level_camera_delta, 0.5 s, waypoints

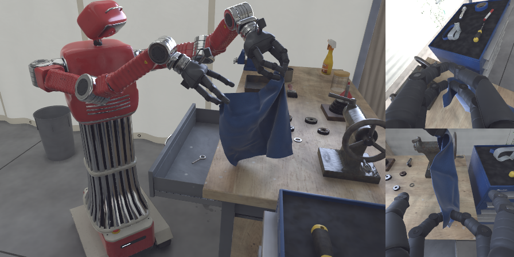R 103 330 878, 81 55 -18, -21 0 -98, 126, tips 18 -77 146, 18 74 146, -18 7 141, -18 -8 141. L 254 242 853, 45 55 -70, -89 35 -30, 0, tips 18 3 148, 18 -7 149, -18 -9 147, -18 7 148. Camera 744, 0 45 89, 100 -1 0

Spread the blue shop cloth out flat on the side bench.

R498422491497505490500t500500500i500500500m500487493r500514492 L542510467496509462500t500482490i500527485m500524488r500475486
